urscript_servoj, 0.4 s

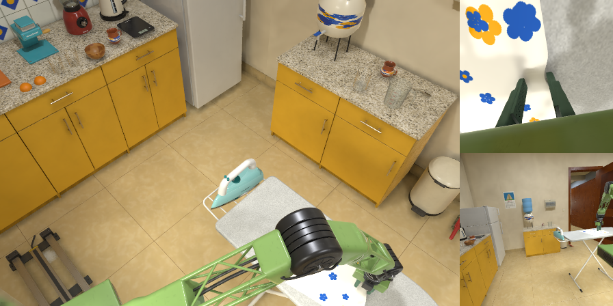R joints 16 57 85 0 38 -40, 949 -257 882, 0 0 -100, 41 -91 0, 37. Torso joints 737. Base. Camera 287 -388 2231, 34 54 -77, 84 -54 0
servoj([0.2806, 0.9926, 1.4809, -0.0018, 0.6661, -0.7009])
rq_move(163)
set_torso([0.737])
set_base([0.000, 0.000, 0.0000])

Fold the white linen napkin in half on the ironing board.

servoj([0.2808, 0.9954, 1.4808, -0.0017, 0.6635, -0.7008])
rq_move(205)
set_base([0.000, 0.000, 0.0001])
